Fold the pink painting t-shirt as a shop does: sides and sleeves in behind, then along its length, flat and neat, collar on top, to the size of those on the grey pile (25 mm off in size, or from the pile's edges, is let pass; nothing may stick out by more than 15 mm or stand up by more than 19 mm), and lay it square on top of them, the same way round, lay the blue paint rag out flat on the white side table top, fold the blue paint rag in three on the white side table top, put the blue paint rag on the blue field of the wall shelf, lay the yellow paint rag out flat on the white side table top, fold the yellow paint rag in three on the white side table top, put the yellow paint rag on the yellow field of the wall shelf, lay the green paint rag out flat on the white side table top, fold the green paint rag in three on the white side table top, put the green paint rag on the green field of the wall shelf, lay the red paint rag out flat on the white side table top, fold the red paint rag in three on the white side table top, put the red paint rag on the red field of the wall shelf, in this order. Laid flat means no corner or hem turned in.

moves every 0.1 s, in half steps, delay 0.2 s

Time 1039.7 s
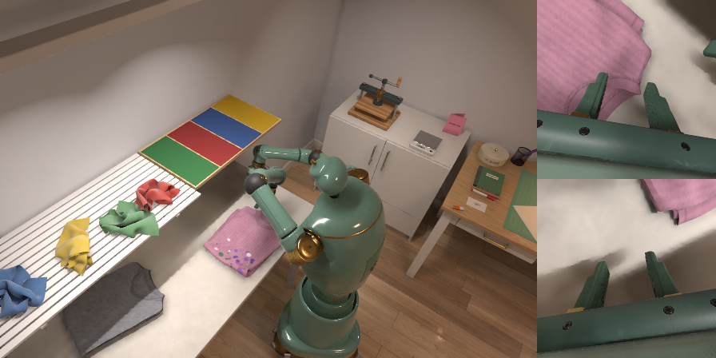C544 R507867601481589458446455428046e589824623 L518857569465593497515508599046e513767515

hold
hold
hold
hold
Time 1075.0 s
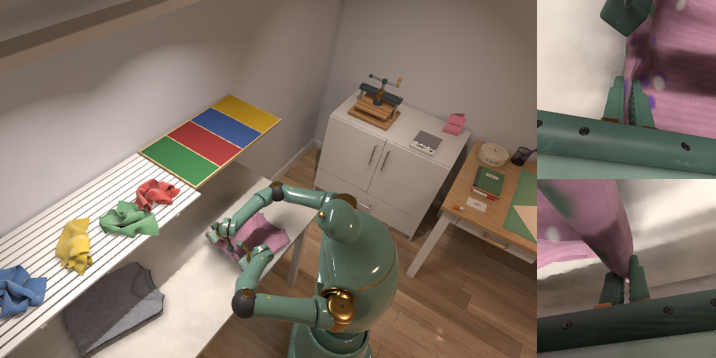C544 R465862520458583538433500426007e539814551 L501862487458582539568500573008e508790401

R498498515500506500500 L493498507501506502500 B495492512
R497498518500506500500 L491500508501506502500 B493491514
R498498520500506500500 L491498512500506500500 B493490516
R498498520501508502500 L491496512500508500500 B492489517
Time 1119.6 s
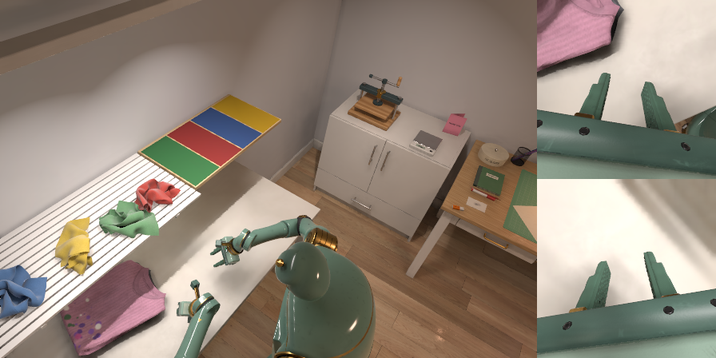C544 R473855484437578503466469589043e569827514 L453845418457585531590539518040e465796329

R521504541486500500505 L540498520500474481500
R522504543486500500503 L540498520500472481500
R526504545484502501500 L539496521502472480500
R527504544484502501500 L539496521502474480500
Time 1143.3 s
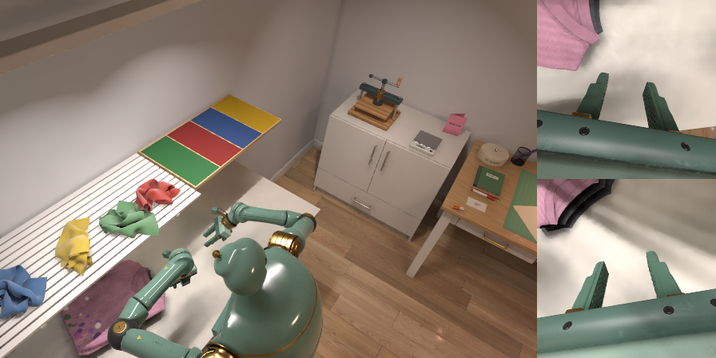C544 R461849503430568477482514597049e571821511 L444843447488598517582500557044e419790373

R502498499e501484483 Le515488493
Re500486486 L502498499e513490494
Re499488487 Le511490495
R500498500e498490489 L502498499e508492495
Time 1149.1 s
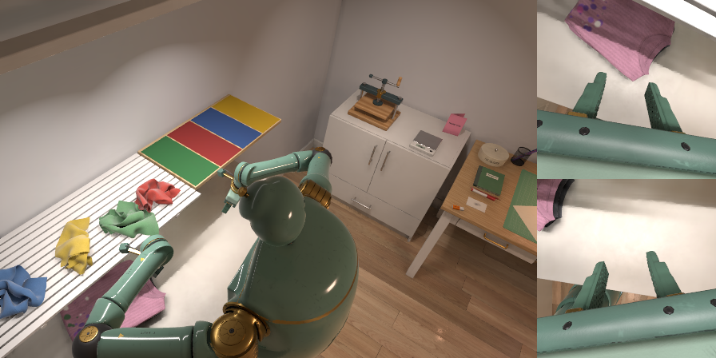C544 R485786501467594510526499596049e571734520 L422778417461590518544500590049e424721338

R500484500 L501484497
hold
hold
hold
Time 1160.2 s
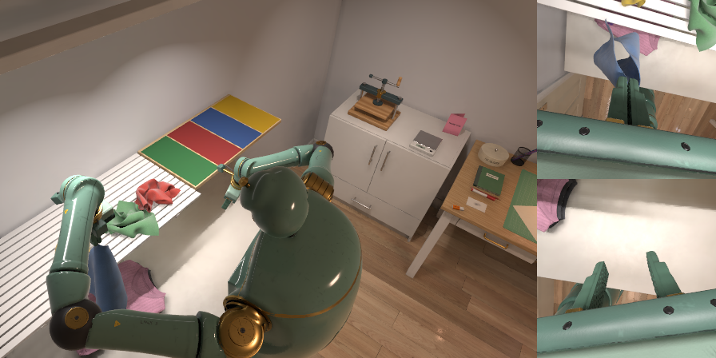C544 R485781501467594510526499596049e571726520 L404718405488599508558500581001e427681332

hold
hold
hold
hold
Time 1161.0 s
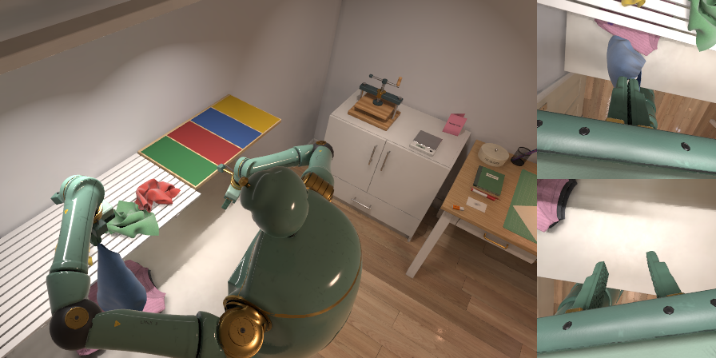C544 R485781501467594510526499596049e571726520 L404718405488599508558500581001e427681332

hold
hold
hold
hold
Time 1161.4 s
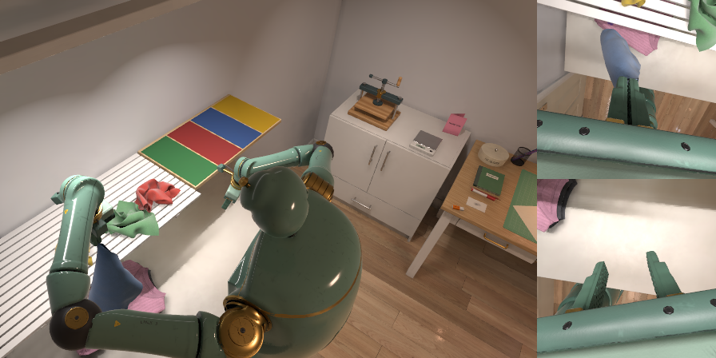C544 R485781501467594510526499596049e571726520 L404718405488599508558500581001e427681332

hold
hold
hold
hold
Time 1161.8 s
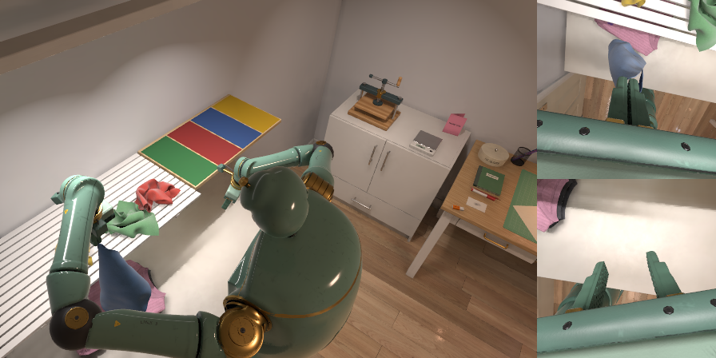C544 R485781501467594510526499596049e571726520 L404718405488599508558500581001e427681332

hold
hold
hold
hold
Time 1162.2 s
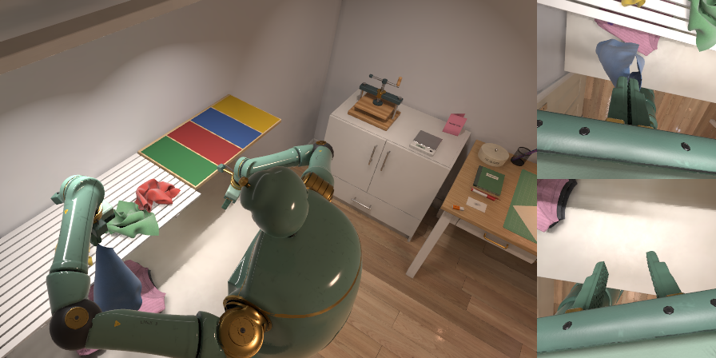C544 R485781501467594510526499596049e571726520 L404718405488599508558500581001e427681332

hold
hold
hold
hold
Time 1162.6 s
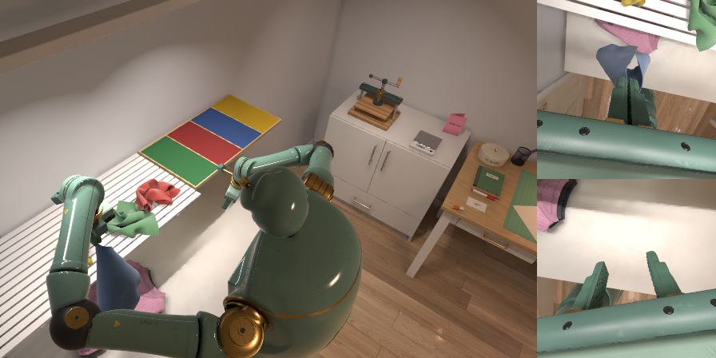C544 R485781501467594510526499596049e571726520 L404718405488599508558500581001e427681332

hold
hold
hold
hold
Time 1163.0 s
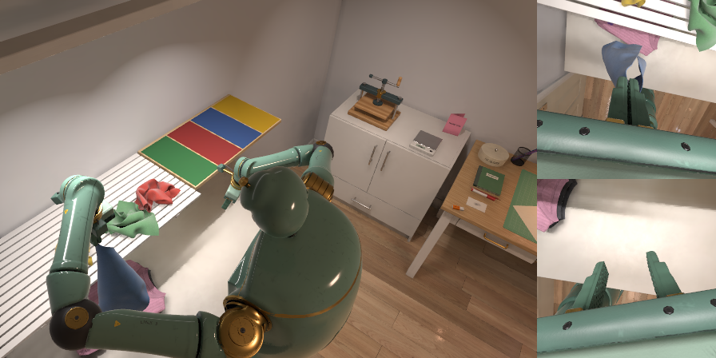C544 R485781501467594510526499596049e571726520 L404718405488599508558500581001e427681332

hold
hold
hold
hold
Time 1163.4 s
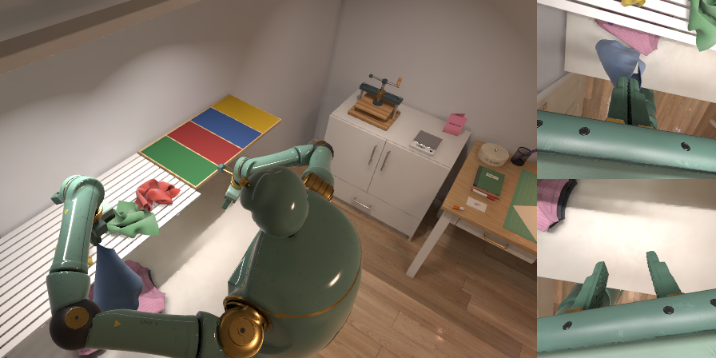C544 R485781501467594510526499596049e571726520 L404718405488599508558500581001e427681332

hold
hold
hold
hold
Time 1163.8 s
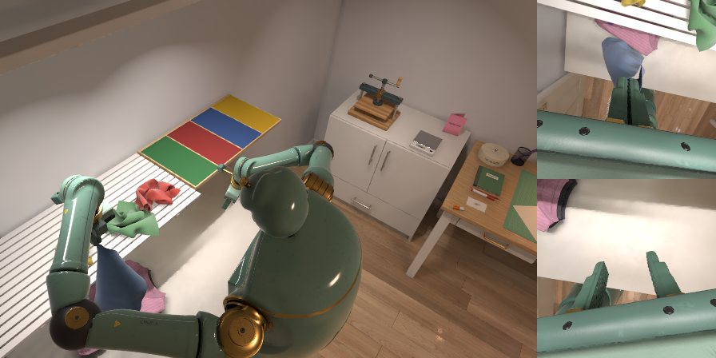C544 R485781501467594510526499596049e571726520 L404718405488599508558500581001e427681332

hold
hold
hold
hold
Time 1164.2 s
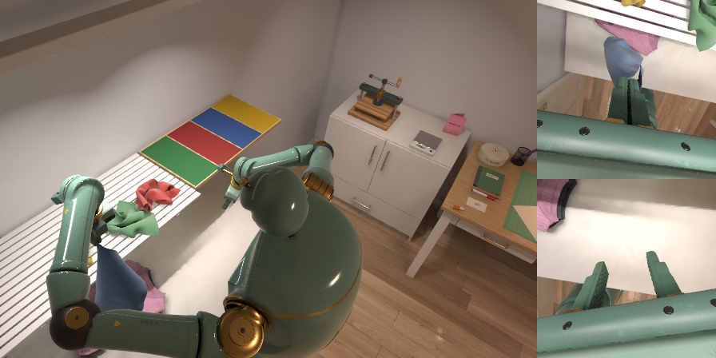C544 R485781501467594510526499596049e571726520 L404718405488599508558500581001e427681332

hold
hold
hold
hold
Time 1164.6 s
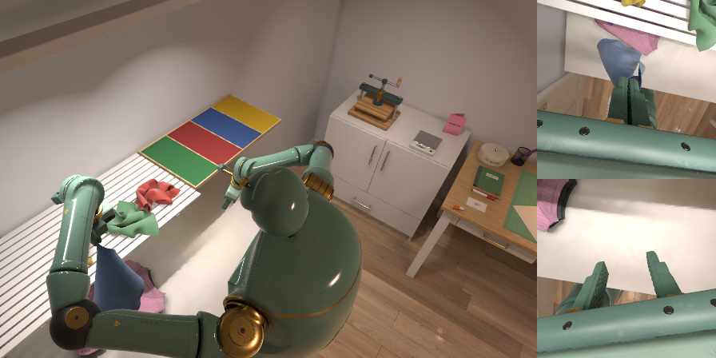C544 R485781501467594510526499596049e571726520 L404718405488599508558500581001e427681332

hold
hold
hold
hold
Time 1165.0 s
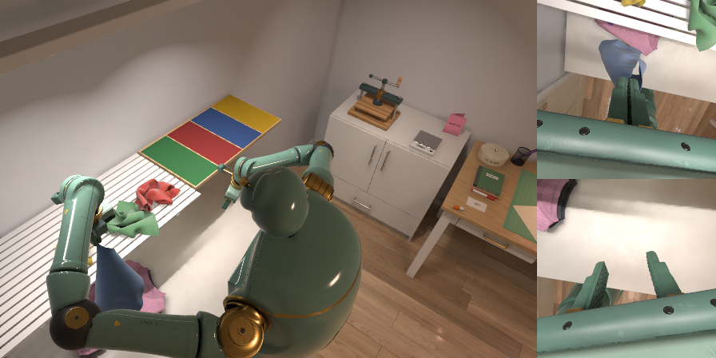C544 R485781501467594510526499596049e571726520 L404718405488599508558500581001e427681332

hold
hold
hold
hold
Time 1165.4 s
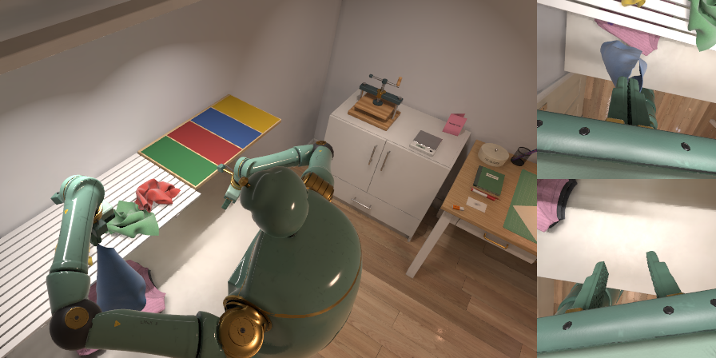C544 R485781501467594510526499596049e571726520 L404718405488599508558500581001e427681332

hold
hold
hold
hold
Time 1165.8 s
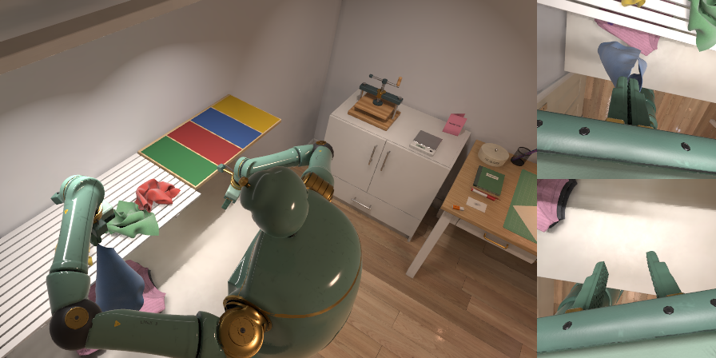C544 R485781501467594510526499596049e571726520 L404718405488599508558500581001e427681332

hold
hold
hold
hold
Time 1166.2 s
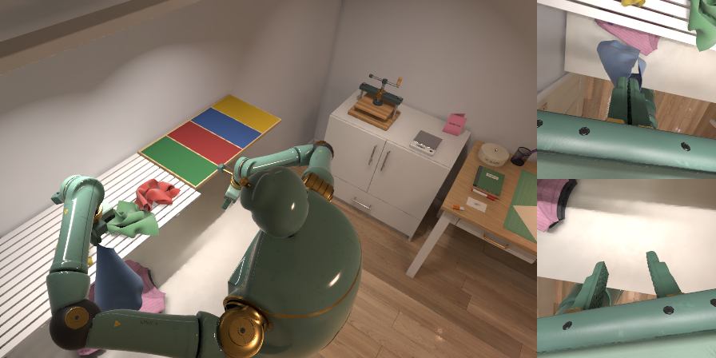C544 R485781501467594510526499596049e571726520 L404718405488599508558500581001e427681332

hold
hold
B500499499
B499495498
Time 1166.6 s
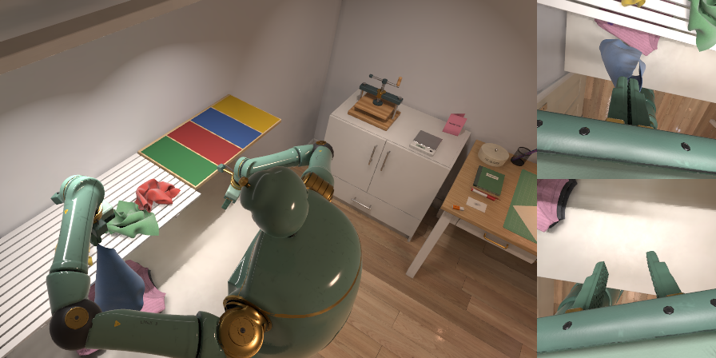C544 R485781501467594510526499596049e571726520 L404718405488599508558500581001e427681332

B498491498
B498487497
B497482496
B496479495
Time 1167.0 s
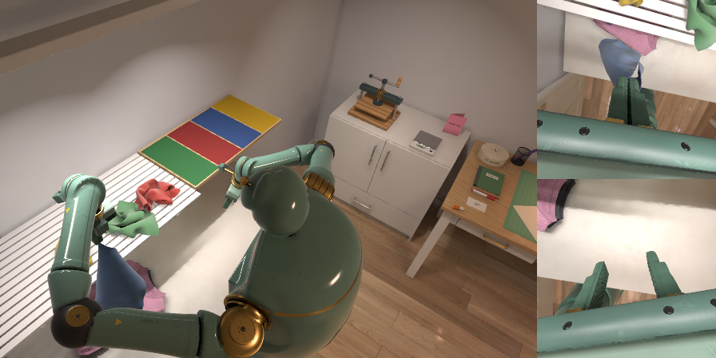C544 R486781503467594510527499596049e573726521 L405719407488599508559500581001e428681334

B496475494
B495471493
B494468493
B494465492
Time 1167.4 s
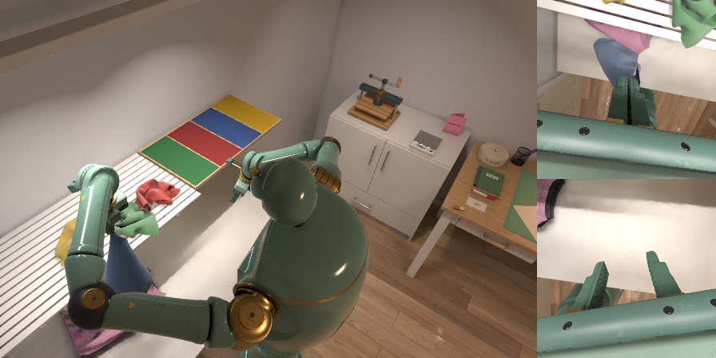C544 R495781513467594511528499596049e583726531 L412719418488599509560500580001e434681347

B494462491
B493459490
B492457490
B492456490
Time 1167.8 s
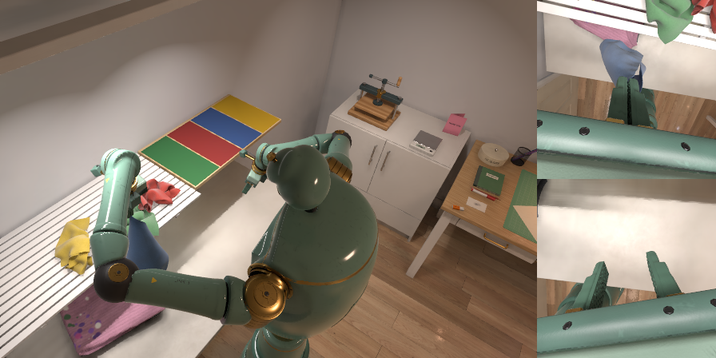C544 R507781527467594511531499595049e597726543 L422719435488599509562500578001e443681363

B492454489
B492453489
B492454489
B491452488
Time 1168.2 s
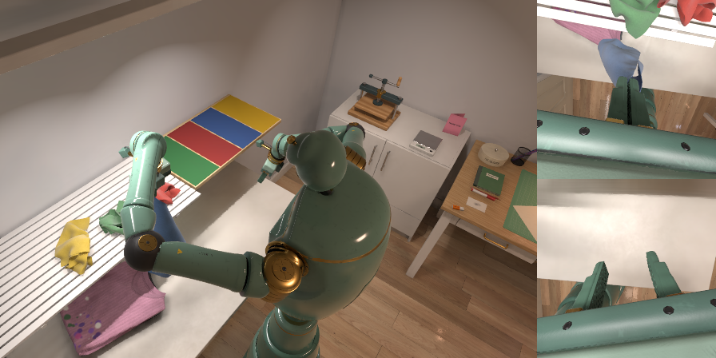C544 R524781544468594512534499594049e613726557 L436718454489599509565500576001e454681382

B491453489
B492453489
B492455489
B492456490
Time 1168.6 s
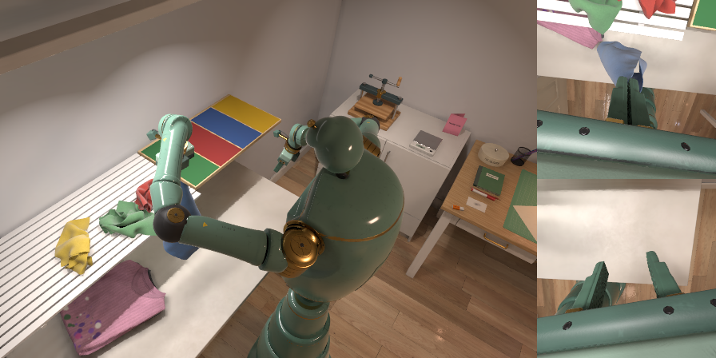C544 R541781561468594513537500593049e631726571 L450718475489599509567500574001e466681402

B493458491
B493461491
B493463491
B494466492
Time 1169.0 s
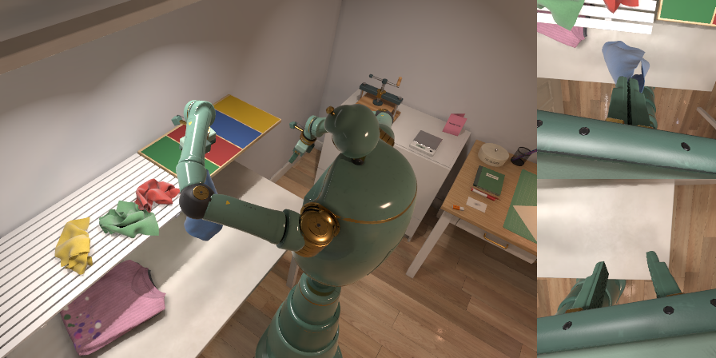C544 R556781575468594514540500592049e644726581 L462718491489599510569500572001e475681415

B495468492
B495472493
B496477495
B497481496
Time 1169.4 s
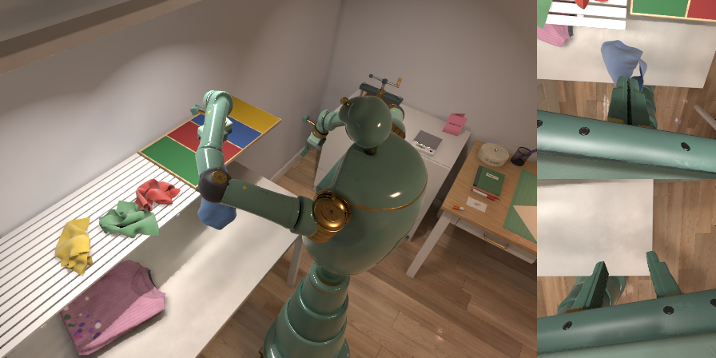C544 R571781588469594515542500591049e660726592 L475718507490599510571500570001e486681432

B497484496
B498488497
B499493498
hold
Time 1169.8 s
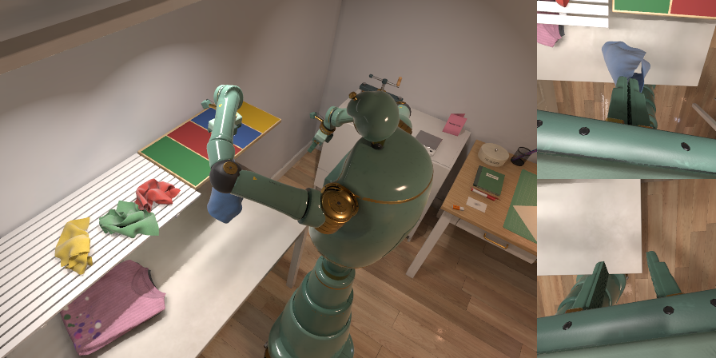C544 R578781594469594515543500590049e667726597 L481718514490599510572500569001e491681439

hold
hold
hold
hold
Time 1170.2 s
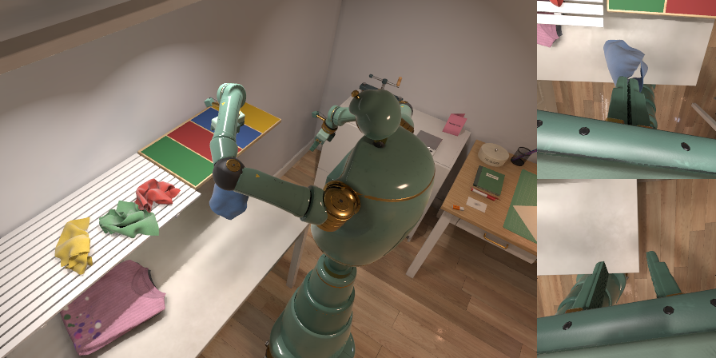C544 R579781595469594516544499590049e667726597 L482719515490599510572500569001e491681439

hold
hold
hold
hold
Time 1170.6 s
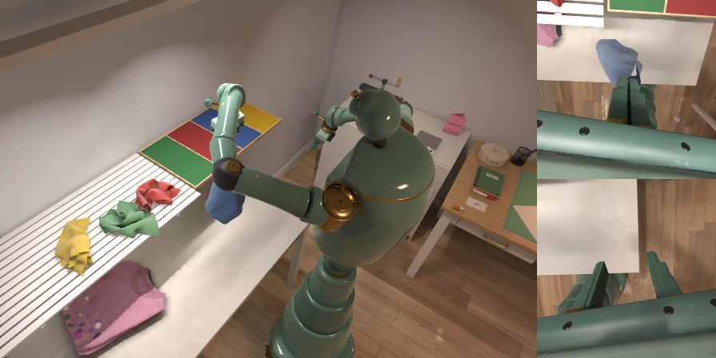C544 R579781595469594516544500590049e667726597 L482718515490599510572500569001e491681439

hold
hold
hold
hold
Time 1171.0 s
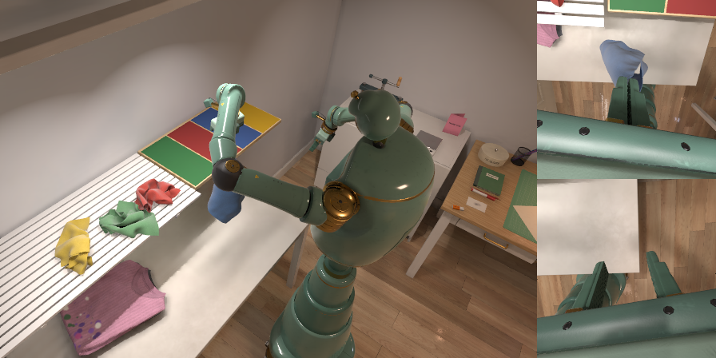C544 R579781595469594516544499590049e667726597 L482718515490599510572500569001e491681439

hold
hold
hold
hold
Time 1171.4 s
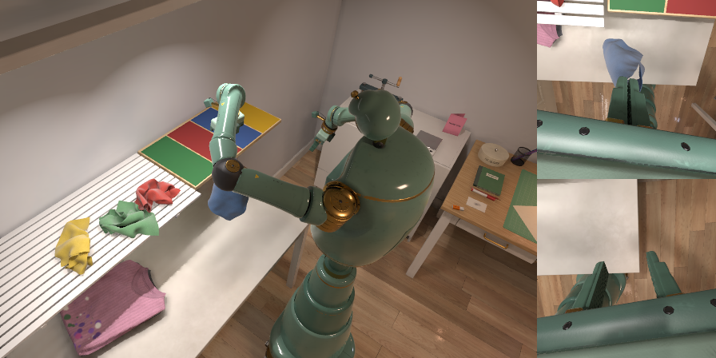C544 R579781595469594516544499590049e667726597 L482718515490599510572500569001e491681439

hold
hold
hold
hold
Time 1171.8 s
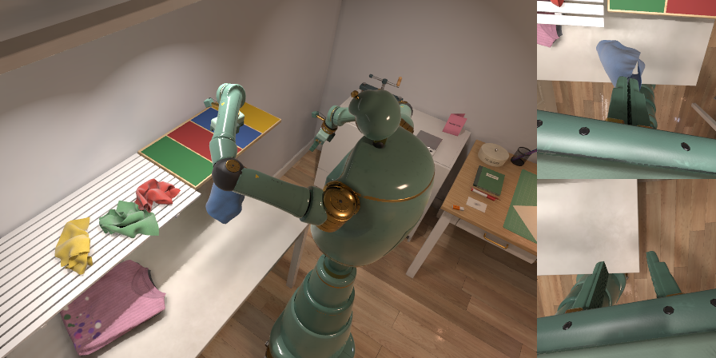C544 R579781595469594516544499590049e667726597 L482718515490599510572500569001e491681439

hold
hold
hold
hold
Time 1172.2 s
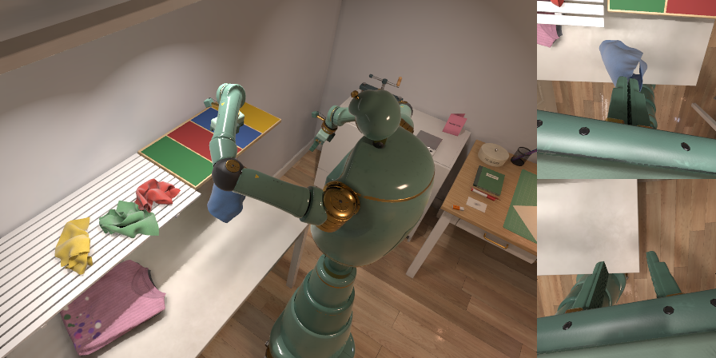C544 R579781595469594516544499590049e667726597 L482718515490599510572500569001e491681439

hold
hold
hold
hold
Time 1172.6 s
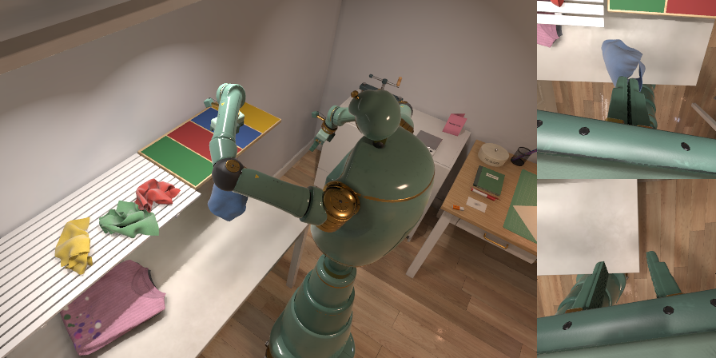C544 R579781595469594516544499590049e667726597 L482718515490599510572500569001e491681439

hold
hold
hold
hold
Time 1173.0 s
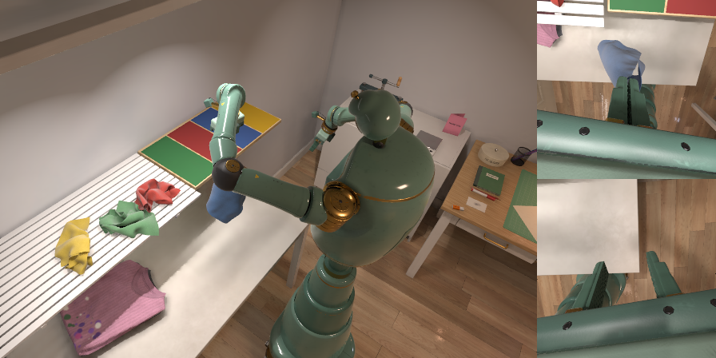C544 R579781595469594516544499590049e667726597 L482718515490599510572500569001e491681439

hold
hold
hold
hold
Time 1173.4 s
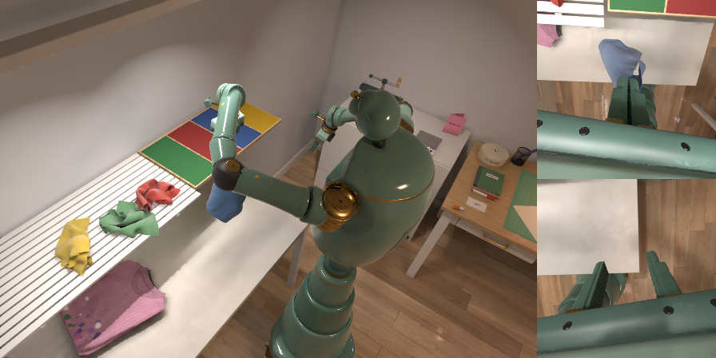C544 R579781595469594516544499590049e667726597 L482718515490599510572500569001e491681439

hold
hold
hold
hold
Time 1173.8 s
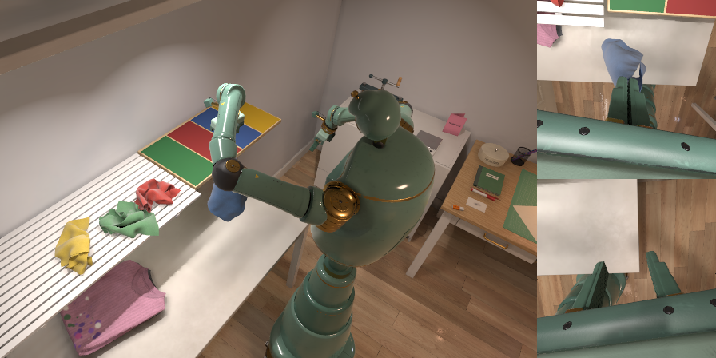C544 R579781595469594516544499590049e667726597 L482718515490599510572500569001e491681439

hold
hold
hold
hold
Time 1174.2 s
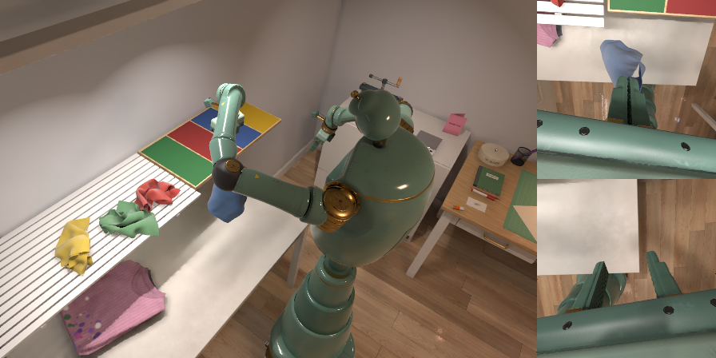C544 R579781595469594516544499590049e667726597 L482718515490599510572500569001e491681439

hold
hold
hold
hold
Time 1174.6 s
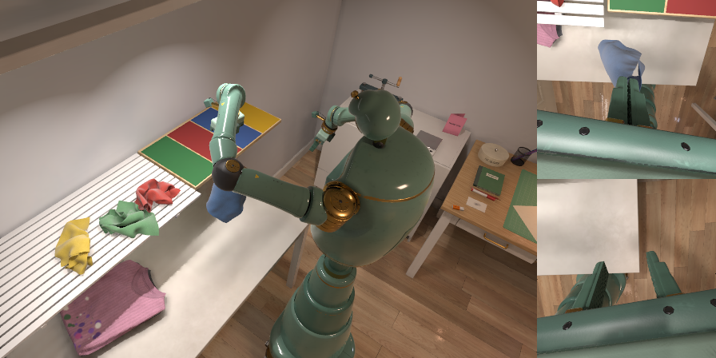C544 R579781595469594516544499590049e667726597 L482718515490599510572500569001e491681439

hold
hold
hold
hold
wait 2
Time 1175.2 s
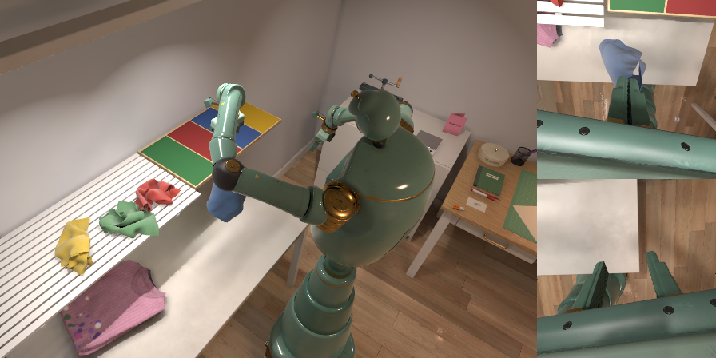C544 R579781595469594516544499590049e667726597 L482718515490599510572500569001e491681439

hold
hold
hold
hold
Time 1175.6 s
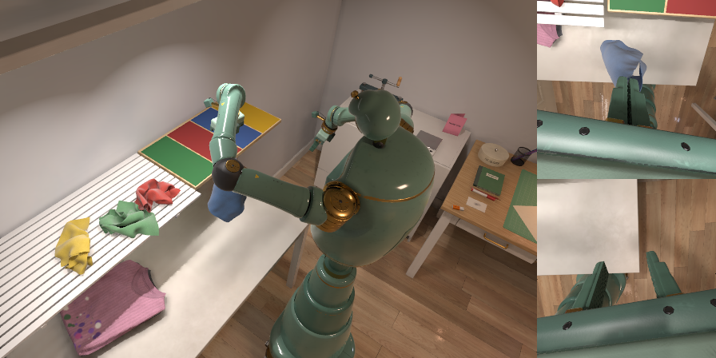C544 R579781595469594516544499590049e667726597 L482718515490599510572500569001e491681439

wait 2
R489500490500496504500
R476500480500492512500
R458498467500486519500
R445498457500482523500
R440498453500480526500
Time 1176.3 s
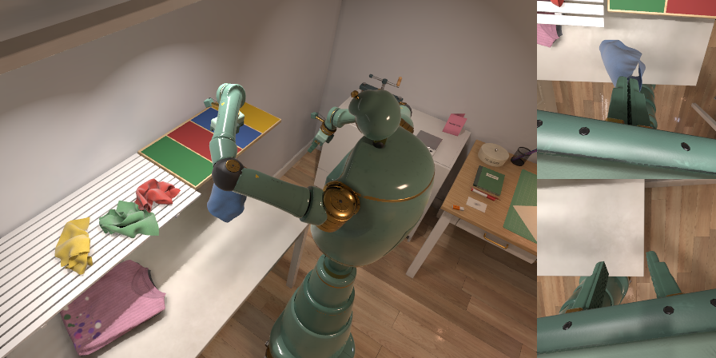C544 R574781591461591513538503593049e666729597 L482718515490599510572500569001e491681439

R439498451500480526500
R439496451500480526500
R442498452500480526500
R442498452500480526500
